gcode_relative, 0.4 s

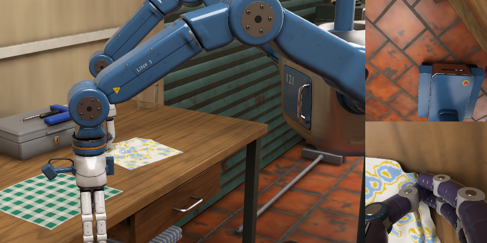R 586 -372 17, 1 -1 -100, 57 -82 1, 0, tips 0 -6 146, 12 -2 146, -12 2 147. L 659 225 70, 0 0 -100, 0 -100 0, 126, tips 0 75 145, 12 -74 147, -12 -74 147. Camera 717 1200 567, -21 -93 -29, -98 22 1

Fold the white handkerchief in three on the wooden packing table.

T1 G91 G1 X1.4 Y1.6 Z17.4 A-1.1 B-0.8 C0.0 S0.0
